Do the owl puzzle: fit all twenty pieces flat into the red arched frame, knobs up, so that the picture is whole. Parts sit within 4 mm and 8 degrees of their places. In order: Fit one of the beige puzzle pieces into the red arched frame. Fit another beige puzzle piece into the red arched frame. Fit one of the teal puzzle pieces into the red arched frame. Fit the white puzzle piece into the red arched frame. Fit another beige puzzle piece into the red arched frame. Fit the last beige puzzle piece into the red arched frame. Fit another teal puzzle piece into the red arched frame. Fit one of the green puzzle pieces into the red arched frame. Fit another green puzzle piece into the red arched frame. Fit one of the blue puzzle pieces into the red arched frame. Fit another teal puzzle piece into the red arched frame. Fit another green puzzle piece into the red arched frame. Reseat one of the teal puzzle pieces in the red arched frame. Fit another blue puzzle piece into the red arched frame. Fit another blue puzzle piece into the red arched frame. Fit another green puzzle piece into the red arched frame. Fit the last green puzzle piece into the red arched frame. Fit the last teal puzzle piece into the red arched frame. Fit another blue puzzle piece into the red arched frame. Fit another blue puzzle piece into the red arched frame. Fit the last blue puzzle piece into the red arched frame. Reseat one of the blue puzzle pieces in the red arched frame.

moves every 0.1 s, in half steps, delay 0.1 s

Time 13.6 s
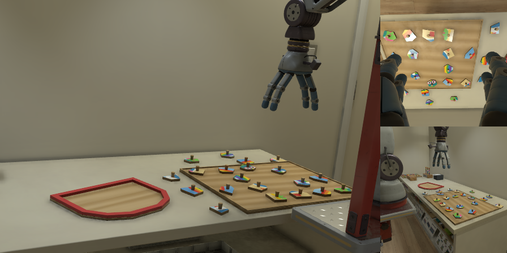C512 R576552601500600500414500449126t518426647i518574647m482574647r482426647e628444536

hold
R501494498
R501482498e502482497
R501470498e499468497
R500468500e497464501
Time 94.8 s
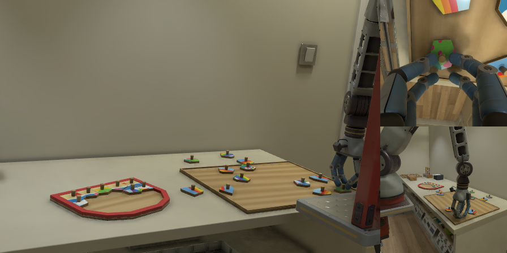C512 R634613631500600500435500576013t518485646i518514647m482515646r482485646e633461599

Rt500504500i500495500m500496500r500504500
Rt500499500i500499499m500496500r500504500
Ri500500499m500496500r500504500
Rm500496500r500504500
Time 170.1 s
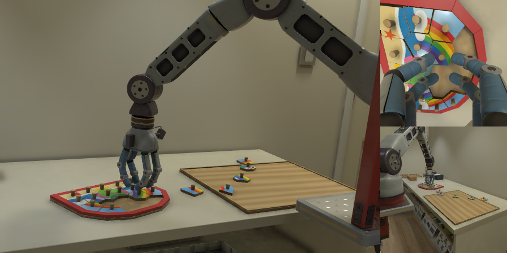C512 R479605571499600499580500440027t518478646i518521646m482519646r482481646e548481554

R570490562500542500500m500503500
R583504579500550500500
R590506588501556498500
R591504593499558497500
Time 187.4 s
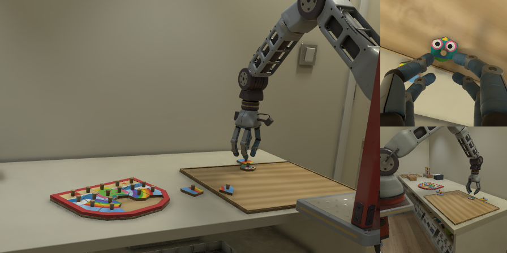C512 R556605668500600500441500419027t518478647i518522647m482522647r482478647e590480607

R499538502i500495500
R500526500t500505500i500495500m500495500r500505500
R500518500t500504500i500495500m500495500r500505500
R499510502t500504500i500495500m500495500r500505500
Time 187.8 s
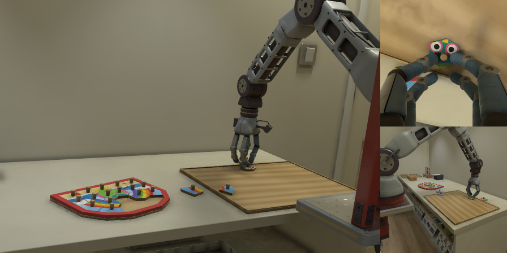C512 R556612669500600500441500419016t518485646i518517647m482517647r482483647e588484609

Rt500504500i500495500m500495500r500505500
R500500500t500504500i500495500m500495500r500505500
Rt500499500i500499500m500495500r500505500
Rt500499500m500495500r500505500
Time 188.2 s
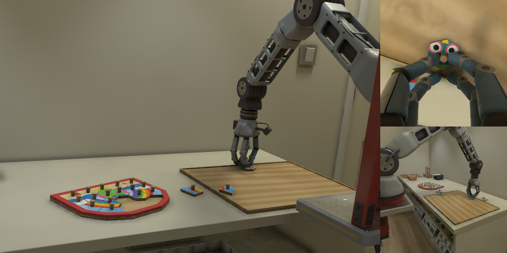C512 R556613669500600500441500419009t518488647i518513647m482511647r482489647e588485609

Ri500500499m500495500r500505500
Rt500502499i500497498m500498499r500502499
Rt500506498i500491497m500494497r500506497
R500498500t500509496i500486494m500489494r500511494
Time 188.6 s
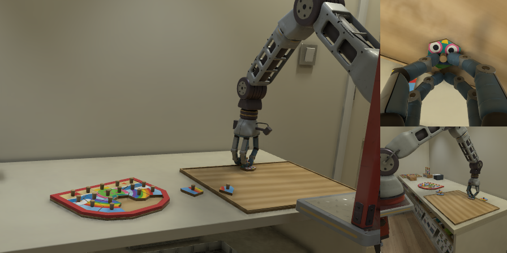C512 R556613669500600500441500419009t518487646i518513646m482507647r482493647e588485609

R500482500t500511495i500484493m500487493r500513493
R499464495500502500500t500510496i500485494
R486456480500514500500
R470462461500530500500
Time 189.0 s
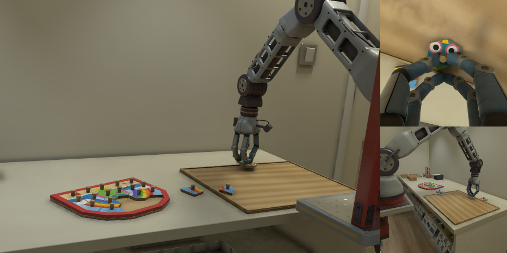C512 R555608668500600501440500420006t518489646i518511646m482506645r482494645e589481606

R452476437500550500500
R438492417500566500500
R427502399499578502500
R421500390499586502500
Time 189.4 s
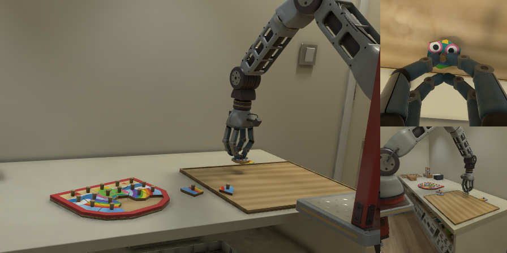C512 R544604654500600501414501449006t518489646i518511646m482506645r482494645e582475597

R416498386500590500500
R415498385498590499500
R415500385499590502500
R416504386499592502500
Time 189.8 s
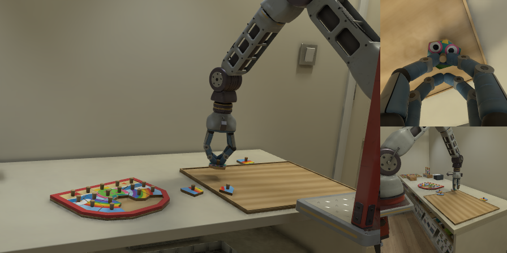C512 R527604630501600501401501510006t518489646i518511646m482506645r482494645e572472584

R416502386499592502500
R416498386497590501500
R419496385499590502500
R422496389500592500500
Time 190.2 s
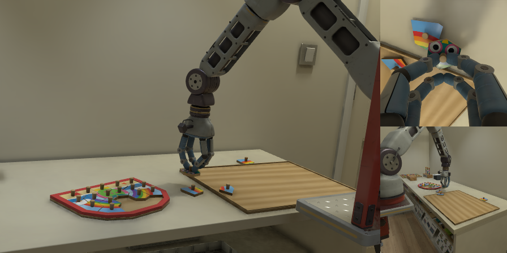C512 R509604606500600500427500569006t518489646i518511646m482506645r482494645e563472571

R421498390500592500500
R417498393499590502500
R416500390499590502500
R417502388499590502500
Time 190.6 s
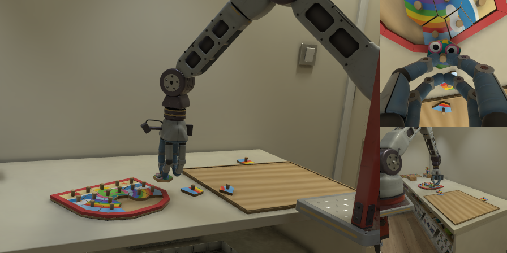C512 R492604583500600500484500599006t518489646i518511646m482506645r482494645e554475558

R425508395497582501500
R433510412499570502500
R452512439500550500500
R470508461500534500500
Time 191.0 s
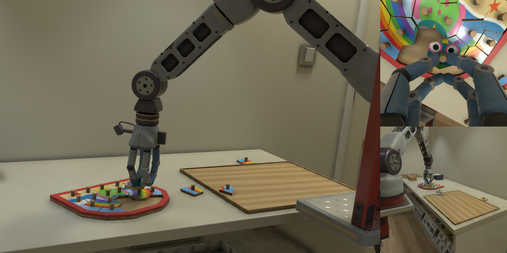C512 R477605562500600500538500592006t518489646i518511646m482506645r482494645e546481548

R487504483499518502500
R495500492
R500500500
hold
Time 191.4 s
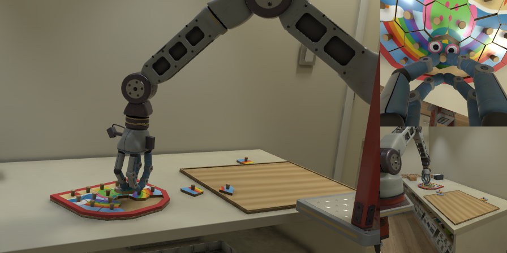C512 R475606559500600500548500588006t518489646i518511646m482506645r482494645e545482547

hold
hold
R502512501500496500500
R503524502500492500500
R502526501
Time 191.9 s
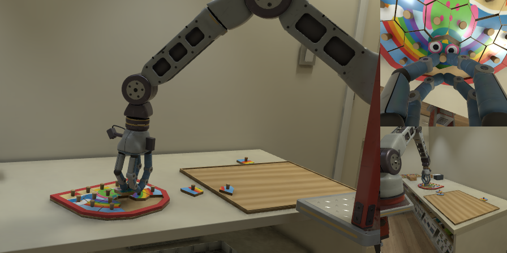C512 R475608559500600500546500589006t518489646i518511646m482506645r482494645e545483547

R500520500
R498516499
R499514502
R498510503
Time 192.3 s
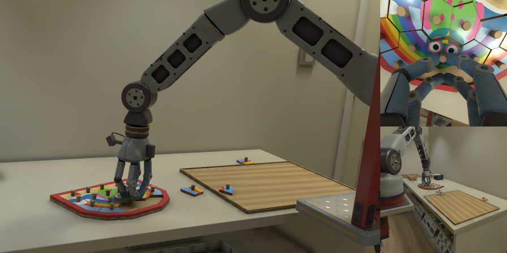C512 R475612559500600500545500589006t518489646i518511646m482506645r482494645e543486547

R498508503
hold
hold
hold
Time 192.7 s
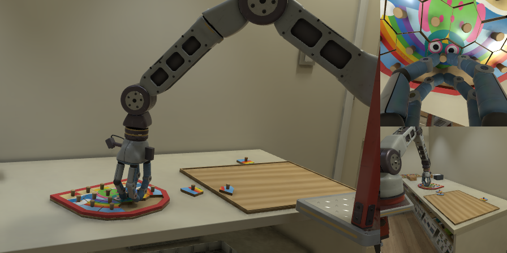C512 R474613560500600500545500589006t518489646i518511646m482506645r482494645e543487548

R499502502t500505498i500492497m500494497r500506497
R498504503t500499500i500499500m500499500r500501500
R498504503i500501500m500501500r500499500
hold
Rt500500499i500501500m500501500r500499500
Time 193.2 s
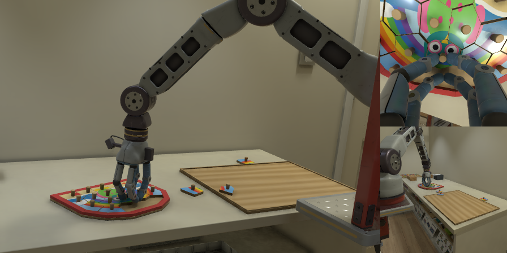C512 R474614560500600500545500589009t518487647i518512647m482507646r482493646e542487548

R502498501t500499500i500501500
R502480501t500495500i500505500m500505500r500495500
R503460502t500491500i500508499m500511500r500489500
R515452514500504500500i500508500m500513501r500487501
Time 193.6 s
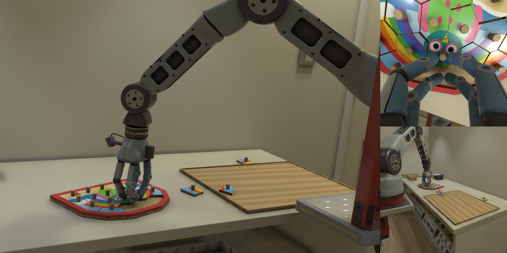C512 R475610560500600500545500589018t518482646i518516646m482511646r482489646e544484548

R532456528500506500500
R553474543500510500500
R572492554501514498500m500503500r500497500
R588502568501516498500t500501500i500501500
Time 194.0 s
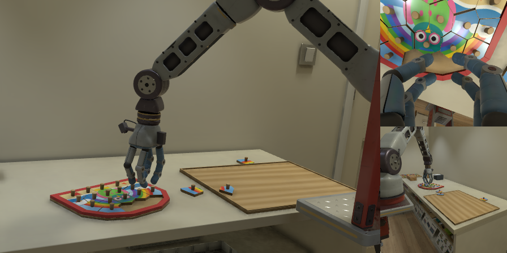C512 R485604569500600500551500586028t518477646i518521647m482521647r482479647e551476552

R594500574500518500500
R597502576500518500500
R597504571500518500500
R590510565501516498500
